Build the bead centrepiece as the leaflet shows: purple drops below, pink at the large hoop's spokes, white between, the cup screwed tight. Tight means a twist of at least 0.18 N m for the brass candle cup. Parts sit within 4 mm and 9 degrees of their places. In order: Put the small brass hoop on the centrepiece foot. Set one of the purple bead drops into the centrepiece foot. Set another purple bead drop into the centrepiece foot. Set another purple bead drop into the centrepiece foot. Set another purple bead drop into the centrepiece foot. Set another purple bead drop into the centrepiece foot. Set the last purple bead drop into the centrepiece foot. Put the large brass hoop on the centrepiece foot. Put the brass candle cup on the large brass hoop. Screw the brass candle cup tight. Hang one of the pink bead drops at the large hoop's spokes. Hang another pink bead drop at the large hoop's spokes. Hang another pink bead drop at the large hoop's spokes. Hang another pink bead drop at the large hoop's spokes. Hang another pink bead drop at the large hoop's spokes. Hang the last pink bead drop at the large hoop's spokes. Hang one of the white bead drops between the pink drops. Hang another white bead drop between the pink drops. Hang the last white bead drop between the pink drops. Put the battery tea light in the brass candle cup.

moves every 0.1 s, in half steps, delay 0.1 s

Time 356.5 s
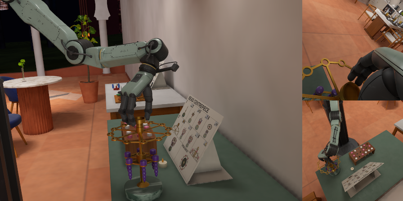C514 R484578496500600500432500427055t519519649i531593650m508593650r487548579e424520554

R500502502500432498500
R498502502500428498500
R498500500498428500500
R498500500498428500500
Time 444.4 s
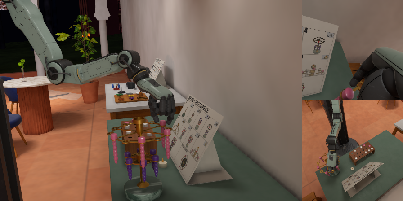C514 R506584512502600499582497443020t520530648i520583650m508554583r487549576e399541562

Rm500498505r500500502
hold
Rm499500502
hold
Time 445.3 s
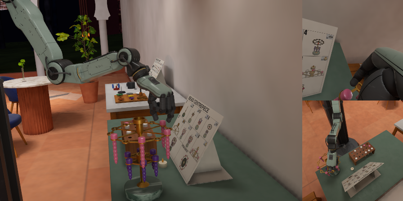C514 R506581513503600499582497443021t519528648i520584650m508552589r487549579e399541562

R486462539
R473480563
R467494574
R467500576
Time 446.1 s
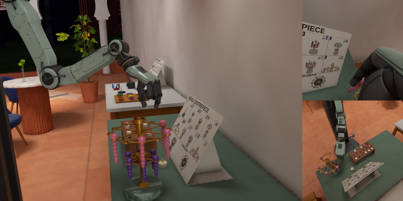C514 R494575539503600498582496443021t519528648i520585650m508552589r487549579e387548573

R466516578
R466518578
R465520576
R467522574
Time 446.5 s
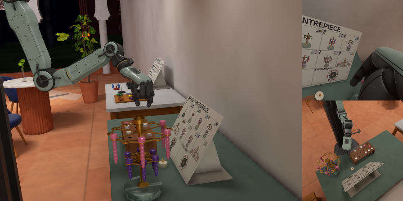C514 R486578557503600498582496443021t519528648i520585650m508552589r487549579e377551579

R469524574
R469524574
R469528572
R469532572
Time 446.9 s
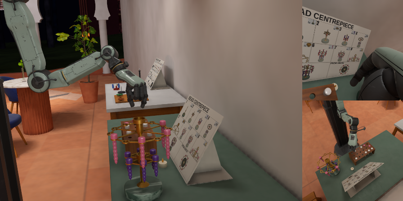C514 R479584573503600498582497443021t519528648i520585650m508552589r487549579e368553583

R469532572
R468534570
R468536568
R468538568
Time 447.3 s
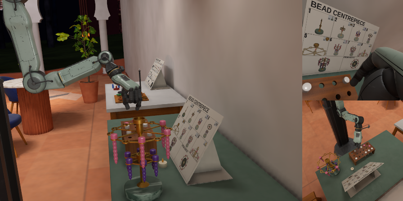C514 R472591589503600498582497443021t519528648i520585650m508552589r487549579e361554584

R470542567
R470546565
R471552559
R476558550
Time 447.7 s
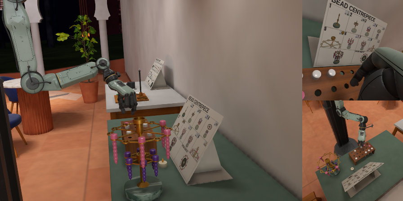C514 R465601604503600498582496443021t519528648i520585650m508552589r487549579e357554584

R485560533
R492556515
R497542505
R500524500
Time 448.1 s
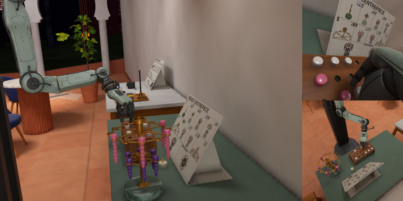C514 R462614610502600498582497443021t519528648i520585650m508552589r487549579e357554584

R500510500
hold
hold
hold
R500502498t500501500i500499500
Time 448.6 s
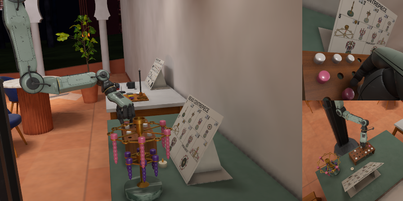C514 R462616610503600499582497443021t519528648i520585650m508552589r487549579e357554584

R500504498i500498500
R500504500t500503500i500497500
R500504500t501506499i501494499m500500497r500500497
Rm501500496r500500496
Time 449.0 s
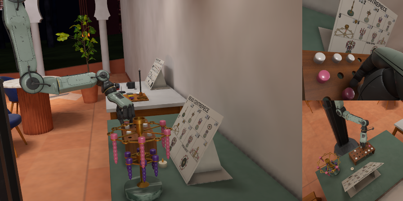C514 R462616610502600499582497443019t519529649i520582650m508552589r487549579e356554584

Rt501507499i501495499m501500496
Ri500497499m500500496r500500497
Rm500500496r500500497
Rt500503500i500498500m500500496r500500497
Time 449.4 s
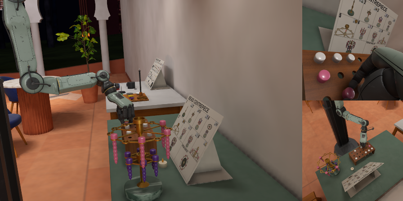C514 R462617610502600499582497443011t520534648i521576649m508552583r487549574e356554584

Rm500500496r500501497
Rt500503500m500501497r500501497
Rt500504500i500498500m500501498
Rt500504499i500497499r500501498
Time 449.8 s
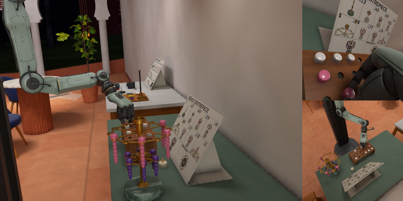C514 R462617610502600499582497443009t520535648i521575649m508553579r487550570e357554584

Rt500504499i500497500
Rt500504499i500497500
hold
Rt500505499i500496499
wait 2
R500494500
R498482500
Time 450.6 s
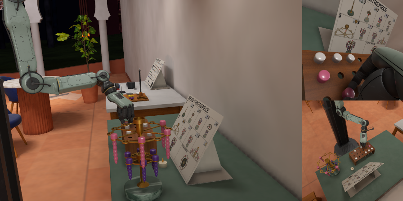C514 R462616610502600499582497443008t520536648i521574649m508553578r487551569e357554584

R498462502
R500442502
R500426502
R498418502
